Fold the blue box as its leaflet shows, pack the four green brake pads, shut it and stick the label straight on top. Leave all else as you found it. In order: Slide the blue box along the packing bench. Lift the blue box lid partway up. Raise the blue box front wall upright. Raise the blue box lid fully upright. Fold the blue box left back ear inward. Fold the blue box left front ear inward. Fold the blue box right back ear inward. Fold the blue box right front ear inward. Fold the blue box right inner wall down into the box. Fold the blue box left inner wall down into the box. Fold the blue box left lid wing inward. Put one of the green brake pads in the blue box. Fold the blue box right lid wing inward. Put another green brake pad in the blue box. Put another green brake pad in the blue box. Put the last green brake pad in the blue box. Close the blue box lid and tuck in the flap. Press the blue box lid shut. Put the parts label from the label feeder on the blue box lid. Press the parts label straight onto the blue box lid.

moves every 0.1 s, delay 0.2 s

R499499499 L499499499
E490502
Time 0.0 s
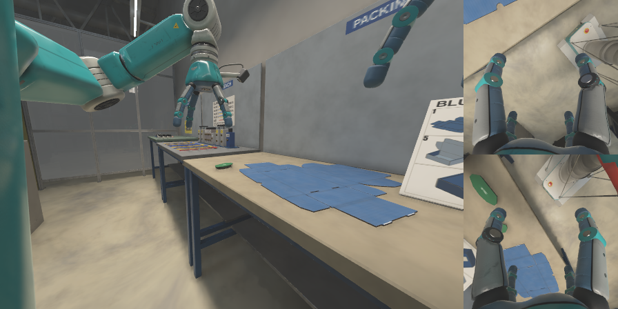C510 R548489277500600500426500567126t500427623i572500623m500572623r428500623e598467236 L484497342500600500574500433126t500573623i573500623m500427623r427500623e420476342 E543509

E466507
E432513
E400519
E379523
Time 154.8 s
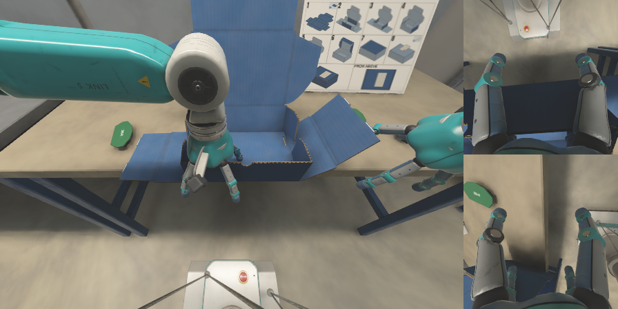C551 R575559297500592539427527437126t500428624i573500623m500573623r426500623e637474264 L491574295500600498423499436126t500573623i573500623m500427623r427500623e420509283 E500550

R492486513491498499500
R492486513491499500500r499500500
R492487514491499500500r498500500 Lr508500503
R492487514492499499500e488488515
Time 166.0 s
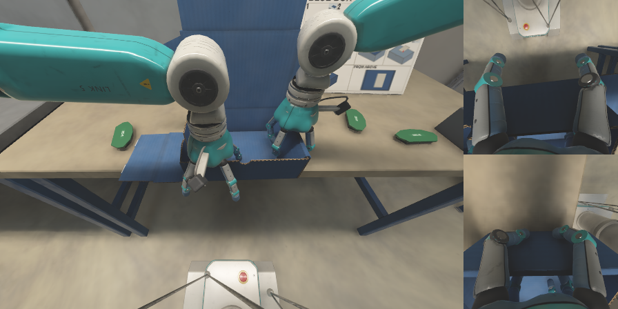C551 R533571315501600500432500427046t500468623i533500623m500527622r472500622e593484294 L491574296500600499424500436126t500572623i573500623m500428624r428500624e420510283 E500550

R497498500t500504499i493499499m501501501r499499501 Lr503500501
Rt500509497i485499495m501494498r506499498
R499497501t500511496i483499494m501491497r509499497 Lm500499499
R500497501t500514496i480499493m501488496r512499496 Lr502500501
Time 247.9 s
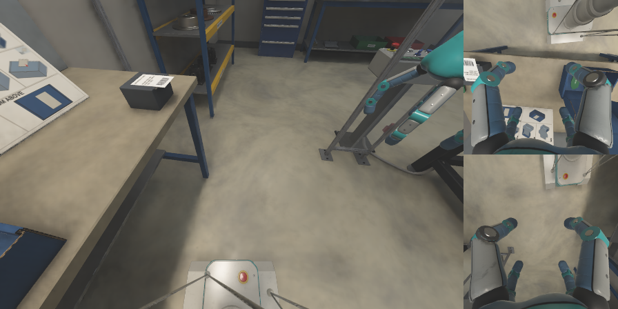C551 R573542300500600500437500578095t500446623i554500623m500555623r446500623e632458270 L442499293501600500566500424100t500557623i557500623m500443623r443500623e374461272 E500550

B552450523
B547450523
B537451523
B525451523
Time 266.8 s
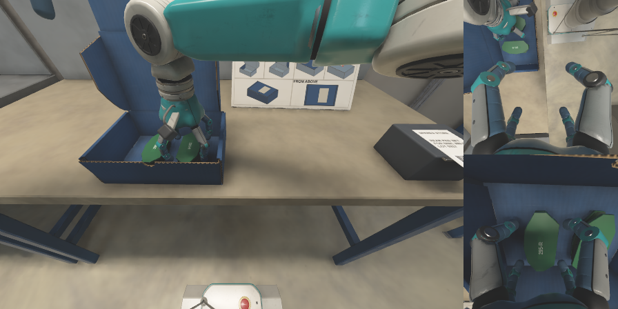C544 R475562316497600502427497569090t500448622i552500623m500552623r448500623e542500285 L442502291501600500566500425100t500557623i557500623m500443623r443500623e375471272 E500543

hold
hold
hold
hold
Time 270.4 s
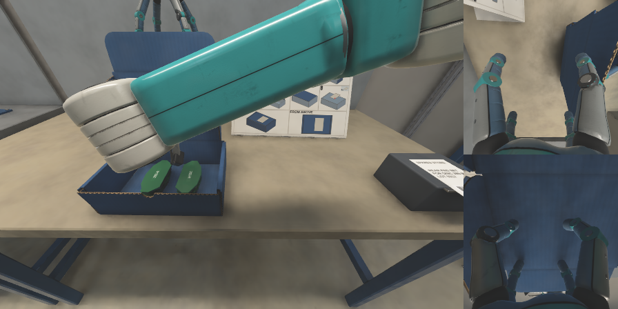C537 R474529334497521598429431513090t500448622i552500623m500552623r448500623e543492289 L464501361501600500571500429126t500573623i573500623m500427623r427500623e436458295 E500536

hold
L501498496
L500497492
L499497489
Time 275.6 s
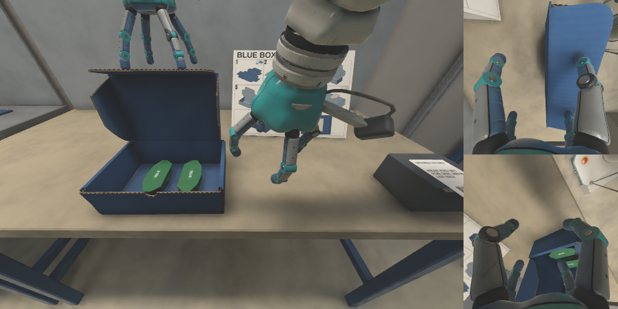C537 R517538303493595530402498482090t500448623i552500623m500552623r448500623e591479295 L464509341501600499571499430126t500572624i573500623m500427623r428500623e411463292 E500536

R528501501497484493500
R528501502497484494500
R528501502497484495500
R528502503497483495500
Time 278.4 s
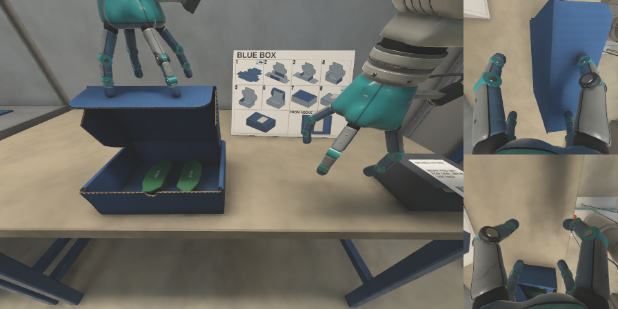C537 R546540305499598517429512430090t500448623i552500623m500552623r448500623e616470284 L464516324500599512572508431126t500573623i573500623m500427623r427500623e399465288 E500536

L500508490506500500500
L500509490506500500500t500497501
L500509491506500500500
L500509491506500500500
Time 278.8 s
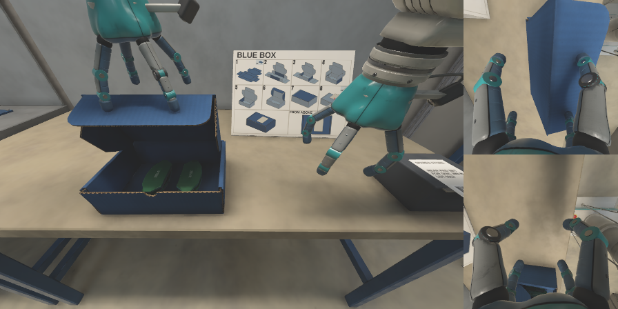C537 R546540305499598517429512430090t500448623i552500623m500552623r448500623e616470284 L464519320500598519572513432126t500573623i573500623m500427623r427500623e396467287 E500536

L500509491507500500500
L500509492507499500500
L500506496
L500502500502500499500
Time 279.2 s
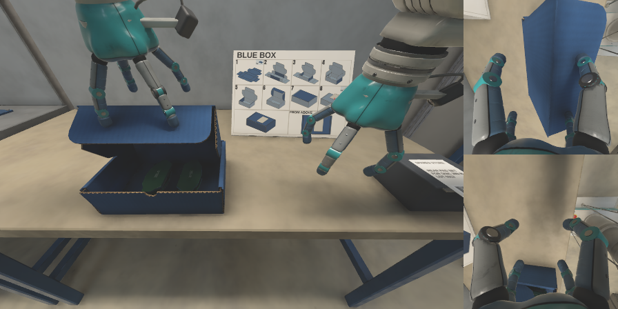C537 R546540305499598517429512430090t500448623i552500623m500552623r448500623e616470284 L464522315499596527572519433126t500573623i573500623m500427623r427500623e394468286 E500536

hold
Lr504500502
L500501502
L500505499504500500500
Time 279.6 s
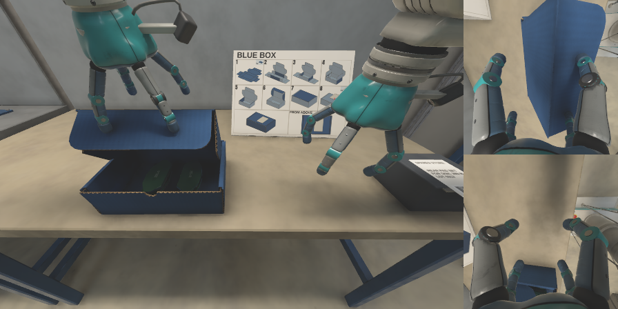C537 R546540305499598517429512430090t500448623i552500623m500552623r448500623e616470284 L464523314500596528572520434126t500573623i573500623m500427623r427500623e393469286 E500536

L500508496507500500500t500497502
L500509495508499500500
L500510496509499500500
L500510496509500500500
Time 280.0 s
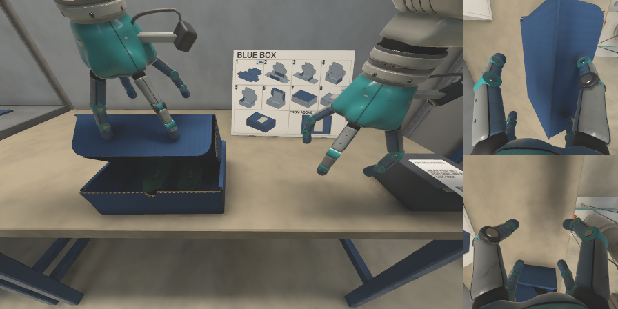C537 R546540305499598517429512430090t500448623i552500623m500552623r448500623e616470284 L464525313500594534572524435126t500573623i573500623m500427623r427500623e393470285 E500536

L500510495509500500500t500497501
L500510495509500500500
L500510496509500500500
L500510497508499500500
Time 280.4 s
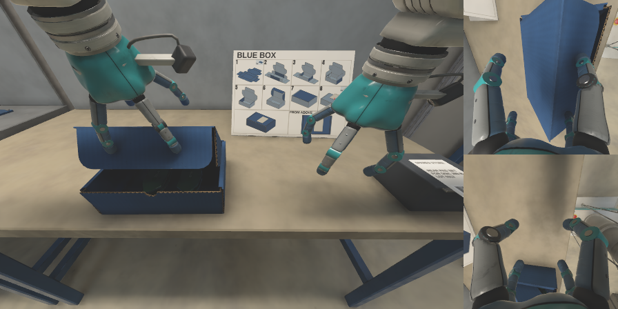C537 R546540305499598517429512430090t500448623i552500623m500552623r448500623e616470284 L464530310499590544572531438126t500573624i573500623m500427623r427500623e393473285 E500536

L500510498506499500500
L500506500t500497500
Lr505500501
hold
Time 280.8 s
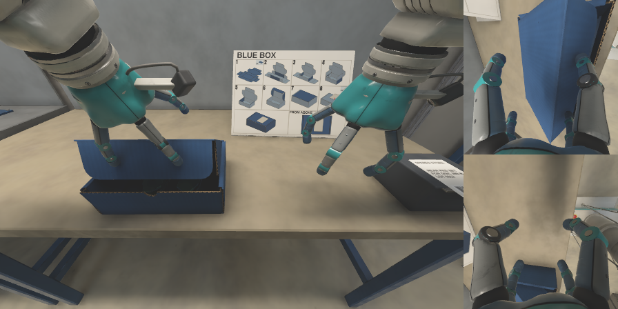C537 R546540305499598517429512430090t500448623i552500623m500552623r448500623e616470284 L465534308499586552572536441126t500573623i573500623m500427623r427500623e393478285 E500536

hold
L500504501
L500508500501500500500r504500502
L500509500500500500500
L500510501499500500500t500497501
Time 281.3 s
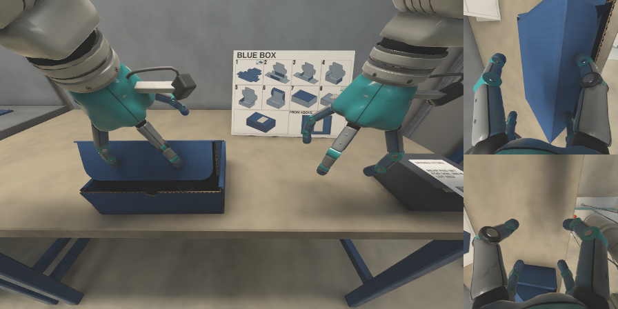C537 R546540305499598517429512430090t500448623i552500623m500552623r448500623e616470284 L464535308499585552572536441126t500573623i573500623m500427623r427500623e394479285 E500536

L500510502498500500500t500498502
L500509502496500500500r505500502
L500509502495500500500t500497502
L500509503495500500500
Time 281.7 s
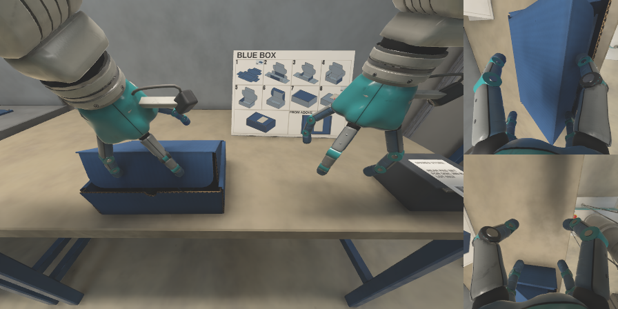C537 R546540305499598517429512430090t500448623i552500623m500552623r448500623e616470284 L465539307499587549572535440126t500573623i573500623m500427623r427500623e394481285 E500536

L500509503494500500500
L500508504494500500500
L501506504493500500500r504500502
L501505504493500500500
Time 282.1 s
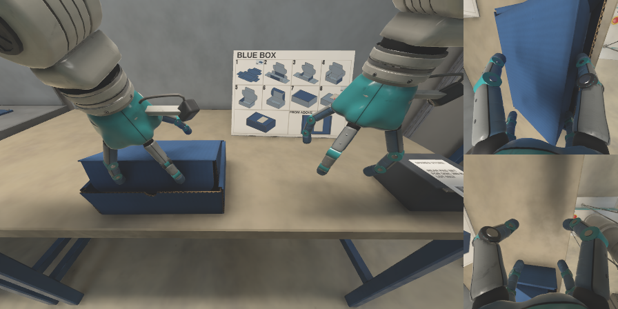C537 R546540305499598517429512430090t500448623i552500623m500552623r448500623e616470284 L464543307500591541573528437126t500573624i573500623m500427623r428500623e393482284 E500536

L500504504493500500500
L500503504493500500500t500497500
L500502505493500500500
L500501505493500500500
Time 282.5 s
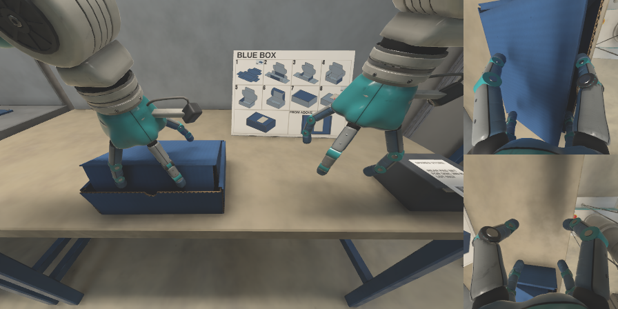C537 R546540305499598517429512430090t500448623i552500623m500552623r448500623e616470284 L465546307500596529572520434126t500573624i573500623m500427623r427500623e394483284 E500536

L500501503493500500500t500498501
L500501501493500500500
L500501498493500500500
L500501497493500500500r502500500
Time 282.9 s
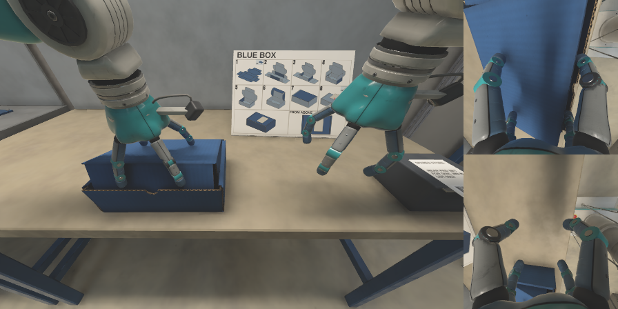C537 R546540305499598517429512430090t500448623i552500623m500552623r448500623e616470284 L464548308500598518572512432126t500572623i573500623m500427623r429500624e394483285 E500536

L500502497492500500500t500501500r499500500
L500504496492500500500t500502499i499500501m500502501r497500498
L500505497492500500500i498500501r497500498
L500505497491500500500m500503502r498500499
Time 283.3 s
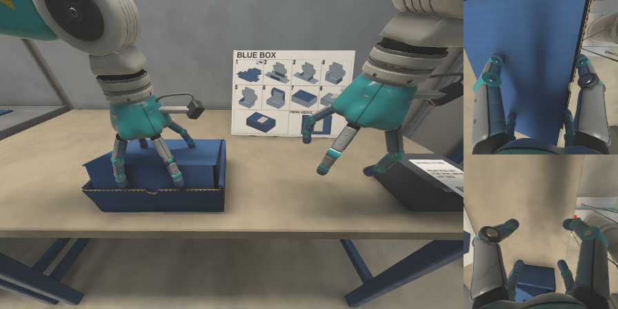C537 R546540305499598517429512430090t500448623i552500623m500552623r448500623e616470284 L465548307500600507572505431126t500571624i574500622m500425622r431500625e395483285 E500536

L500505498491500500500m500504502
L500504498492500500500i497500502r499500500
L500503498494500500500
Li496500502m500505502
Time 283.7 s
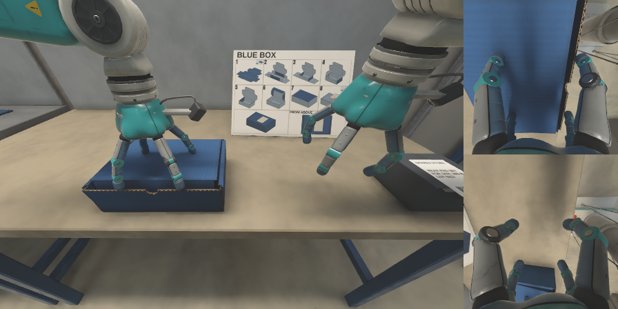C537 R546540305499598517429512430090t500448623i552500623m500552623r448500623e616470284 L465550306500600496573497431126t500572623i574500622m500425622r428500623e397484286 E500536

hold
hold
R503501498504494498500t500508499i491500500m500491500r509500500 L500498498i495500501m500505502
R506504497509488496500t500512499i487500500m500488500r513500500 L500494498m500506502
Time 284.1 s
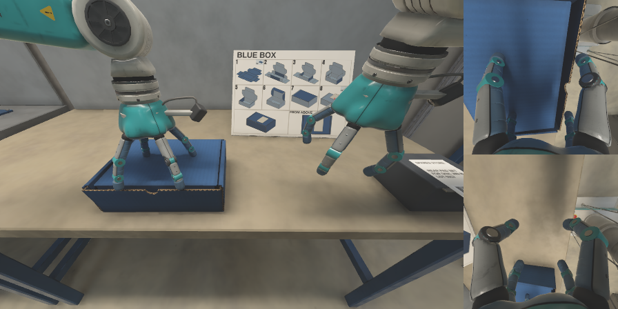C537 R546540305499598517429512430090t500448623i552500623m500552623r448500623e616470284 L465551306501600491573494432126t500573623i574500623m500426623r427500623e398485286 E500536

R508506496510487495500t500510500i487500500m500488500r513500500 L500492499i496500501m500505502
R508506495510487496500t500508500i488500500m500488500r512500500 L500491499i501500500m500500501
R508505495510487496500t500511500i488500500m500488500r512500500e507500495 L500491500i503500499m500497499
R508505496510487496500t500511500i488500500m500488500r511500500 L500490500
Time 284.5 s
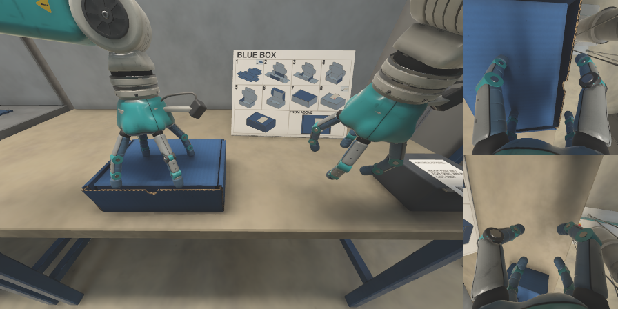C537 R549543304501596529442524422068t500459623i540500623m500540623r460500623e617470283 L465549306500600490573493432126t500573623i569500624m500431625r427500623e398484286 E500536

R508505496510487495500t500502499i496500499m500496499r504500499 L500490500
R508506496510487495500t500511497i484500495m500483495r516500495 L500491499
R508505496510486496500t500502500i498500500m500497500r502500500 L500492500
R508505496510486496500t500511497i486500495m500486495r514500495 L499492501501500500500
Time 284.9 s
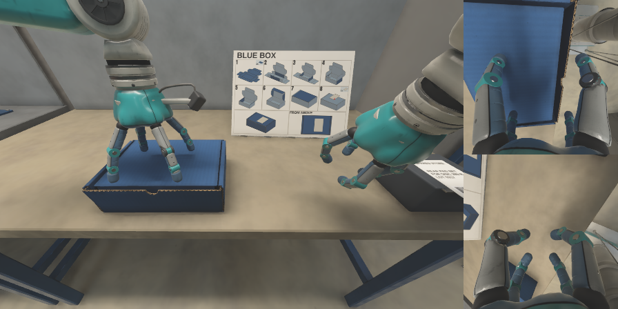C537 R552546303500590544461540417047t500468622i529500622m500529623r471500622e620472280 L465546306501600491572493431126t500573623i572500623m500428624r427500623e397482286 E500536

R508505495511487496500t500499501i504500502m500504502r496500502 L497493503
R508505495511487496500t500504500i494500499m500495499r506500499 L497494504
R508505496510487495500t500497502i507500503m500507503r493500503 L497494505501500500500
R508505495510488495500 L497494504
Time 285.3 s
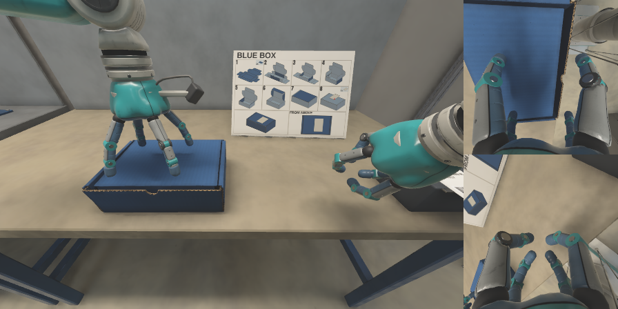C537 R556549302494582557481555419032t500476621i521500621m500521621r479500621e624475277 L464543307501600491573494431126t500573623i572500623m500428623r427500623e397481286 E500536

R507503494508491496500t500497501m500506502e500495500 L497495503501500500500
R506501494506494496500i503500501e490483512 L498496502
R499501492504496498500e473476526 L499496502e499495500
R498503490503497498500e450466540 L499496501e501495501
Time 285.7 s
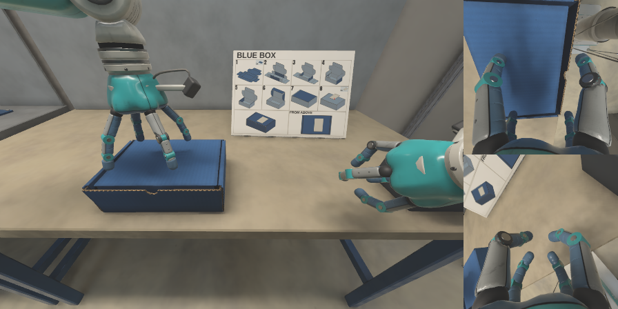C537 R559551300490574566498566425038t500474623i526500623m500526623r474500623e627476274 L463542309500600493572495431126t500573623i572500623m500428623r427500623e396479286 E500536

R507499495505497496500e434456543 L499496501501500500500
R512497499505497495500e446467528 L497496502
R508497499 L497494504
Re493497503
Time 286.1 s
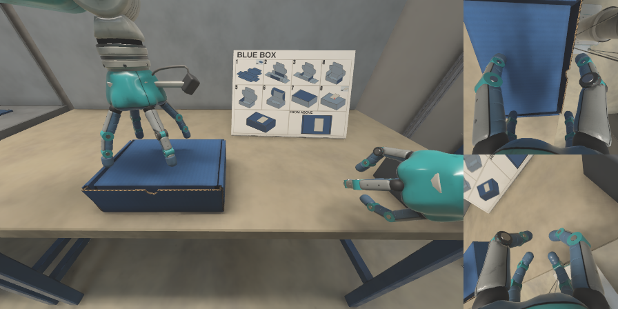C537 R560551298489570571505571430039t500473623i526500623m500526623r474500623e607461288 L462541310501600493572495431126t500573623i572500623m500428623r427500623e396478286 E500536

hold
hold
hold
hold
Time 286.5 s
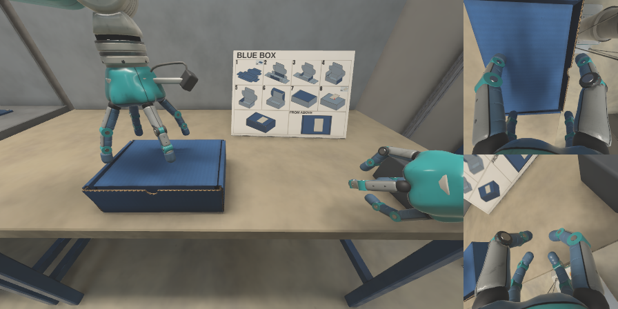C537 R562552298489570571506572431039t500473623i526500623m500526623r474500623e601458291 L462540311501600493572495431126t500573623i572500623m500428623r427500623e395477286 E500536

hold
L500497499
hold
hold
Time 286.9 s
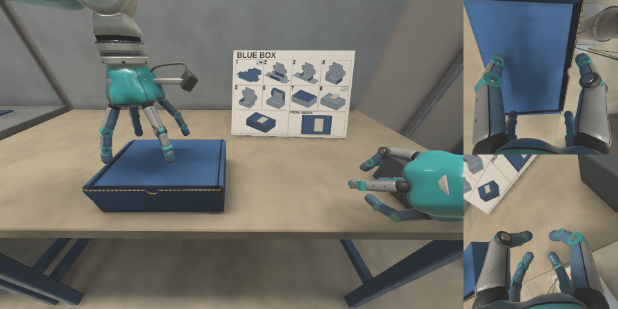C537 R562552298490570571506572431039t500473623i526500623m500526623r474500623e601458291 L462540311501600493572495431126t500573623i572500623m500428623r427500623e395477286 E500536

hold
hold
hold
hold
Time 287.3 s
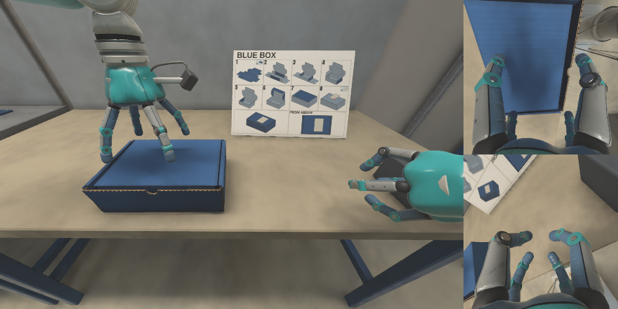C537 R562552298490570571506572431039t500473623i526500623m500526623r474500623e601458291 L462540311501600493572495431126t500573623i572500623m500428623r427500623e396477286 E500536

hold
hold
R501501500507497498500e503515501 L499497500501500500500t500491500i491500500m500508500r508500500
R501505501512493496500e506529500 L498495502t500487500i488500500m500512500r512500500
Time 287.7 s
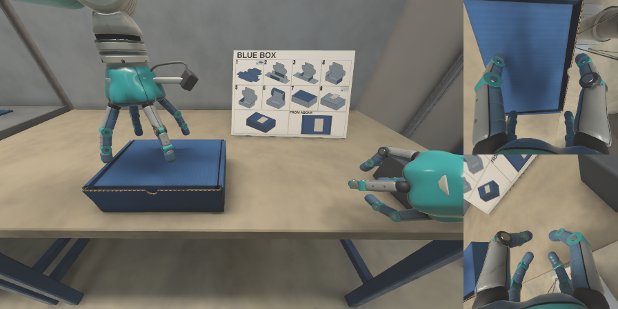C537 R562552298490570571506572431039t500473623i526500623m500526623r474500623e601458291 L462540311501600493572495431126t500573623i572500623m500428623r427500623e396477286 E500536

R502506501514492495500e508534498 L498495503501500500500t500488500i489500500r511500500e500500500
R502505501515493495500e509533497 L499495503t500492500i489500499m500510499r510500499
R501506501514493496500e509531495 L498496502t500494500i489500500m500510500r511500500
R502506500514492495500e510529493 L498496502501500500500t500495500i488500500m500511500r511500500
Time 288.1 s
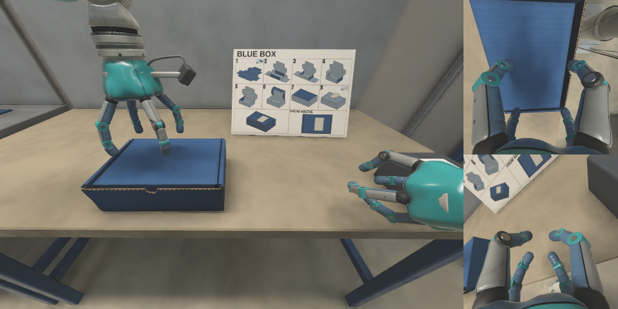C537 R562553298486557581517582445039t500473623i526500623m500526623r474500623e603467291 L461538312501600495572496431106t500559623i560500623m500440624r440500624e395477286 E500536

R505504497514493494500e512527491 L498495503t500495500i488500500m500511500r512500500
R507502493513494493500e514524489 L499495503t500494500i488500500m500511500r511500500
R508500490512494492500e515521487 L498495503501500500500t500493500i488500500m500511500r512500500
R509498489512494491500e516519485 L498495502t500492500i488500500m500512500r512500500
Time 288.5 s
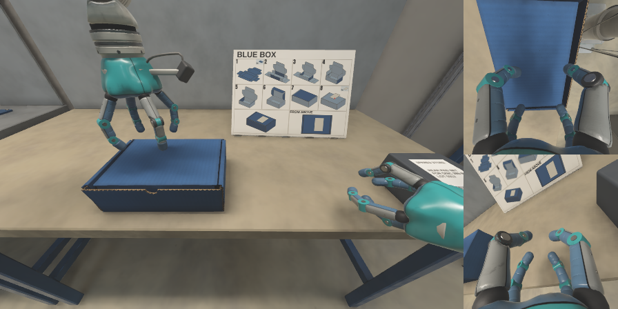C537 R564556298481541589528589466039t500473623i526500623m500526623r474500623e607480288 L460537314501600496572497431086t500552623i546500623m500453623r453500623e395476286 E500536

R509498488512494490500e516518485 L498495502t500491500i495500500m500511500r507500500
R510498488512494490500e516517484 L498495503501500500500t500490500i495500500m500506500r505500500
R510498488512494490500e515514483 L498495503t500488500m500504500r504500500
R511499488512495490500e515512482 L498495503t500494499i488500497m500511497r512500497
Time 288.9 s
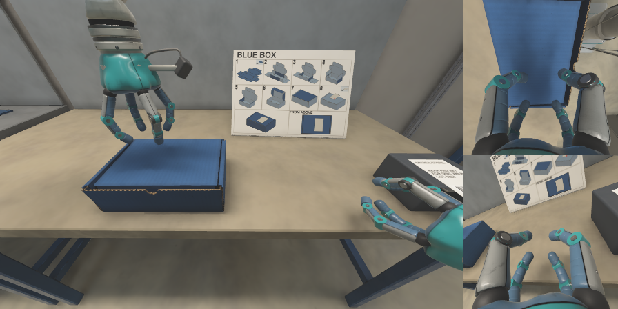C537 R568556294477527594543589485039t500473623i526500623m500526623r474500623e614489282 L459535315501600497572497431063t500542623i535500623m500466624r465500623e394475286 E500536

R517499485511496489500e518511480 L498496503501500500500t500497500i499500500m500501500r502500500
R522499481510497488500e523508475 L499497502t500494498i493500498m500507498r507500498
R524499480509498488500e525506471 L499495502t500498500i504500501m500496501r496500501
R525499481509498488500e525503469 L498494503501501500500
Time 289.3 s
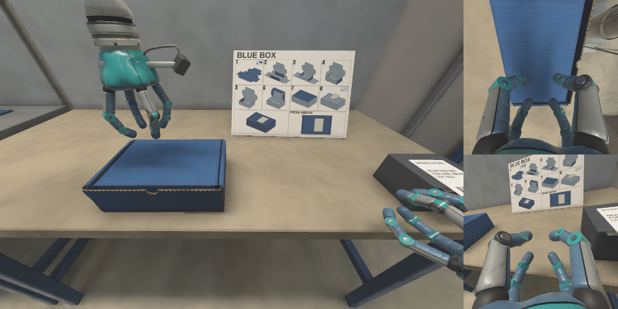C537 R574556288474514595558581504039t500473623i526500623m500526623r474500623e622495274 L458535317501600498572498431049t500534623i528500622m500471623r471500622e394474286 E500536

R527499486507499492500e525496469 L498495503
R529498493504500496500e524488469 L498494503501500500500
R531499497e523484470 L498495503
R532499498e520483471 L498496502501500500500
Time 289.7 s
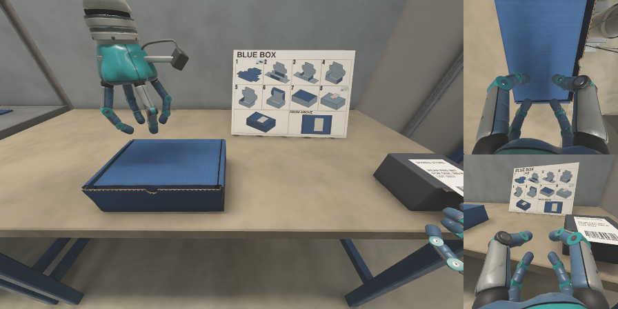C537 R586556282473507596569571514039t500473623i526500623m500526623r474500623e633496261 L458533319501600499572499431049t500532623i531500623m500469623r469500623e394474285 E500536

R531498498e518483472 L498496503
R531498499e515484473 L498495503501500500500
R531499499e512485475 L498495502
R529498499e509487478 L498495503501500500500
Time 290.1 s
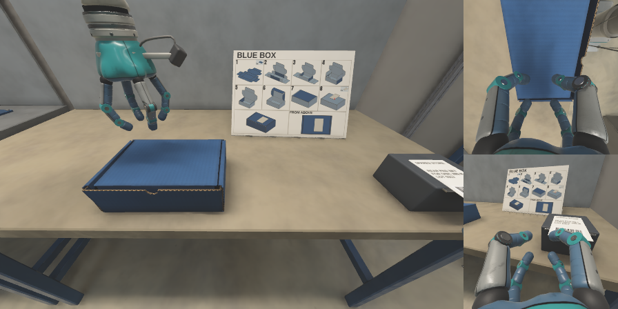C537 R600556281473506596570570515039t500473623i526500623m500526623r474500623e642488248 L457532320501600500572499431050t500532623i531500623m500468623r468500623e393473285 E500536

R518498499
R506498499
hold
L500498499
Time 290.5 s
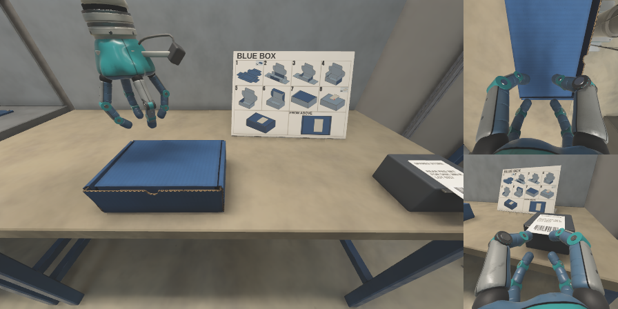C537 R609556281473506596569571515039t500473623i526500623m500526623r474500623e646484239 L456532321501600501572500431050t500532623i531500623m500468623r468500623e393473285 E500536

R500499500
R499498505
R498497510e501498498
R498496512
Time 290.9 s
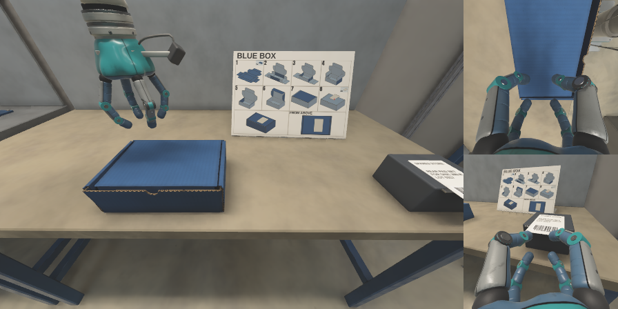C537 R610556282473506596569570515039t500473623i526500623m500526623r474500623e646484239 L456531321501600501572500431050t500532623i531500623m500468623r468500623e393473285 E500536

R499496511
R499497511e501498499
R500498511
R500498511
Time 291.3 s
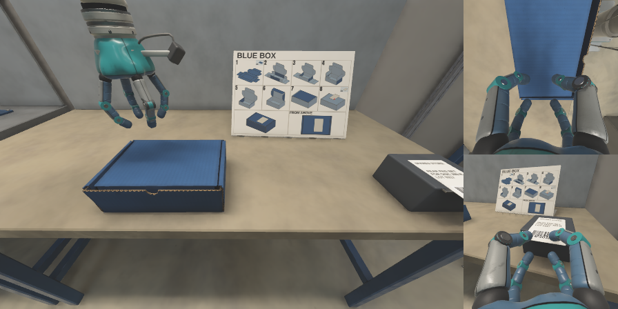C537 R609555287474506596569571515039t500473623i526500623m500526623r474500623e646483239 L456531321501600501572500431050t500532623i531500623m500468623r468500623e393472285 E500536

R500498511
R500498507
hold
hold
